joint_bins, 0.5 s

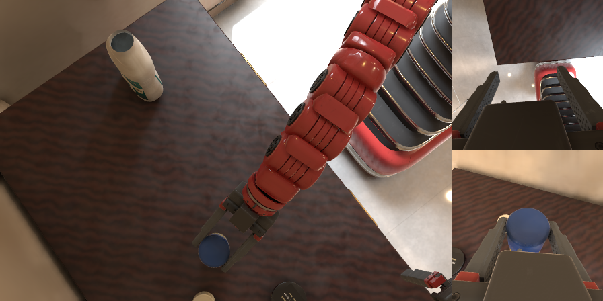R joints 13 28 -17 2 -14 -13 14, 909 -1 213, 79 17 -59, 21 -98 0, 55. L joints 42 36 -21 4 13 -40 5, 681 257 287, 0 0 -100, 0 -100 0, 80. Torso joints 784. Camera 871 -25 1035, -10 -13 -99, -80 60 1

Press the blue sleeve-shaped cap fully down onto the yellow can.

120 129 133 124 130 133 129 144 126 128 129 127 128 129 127 255 128
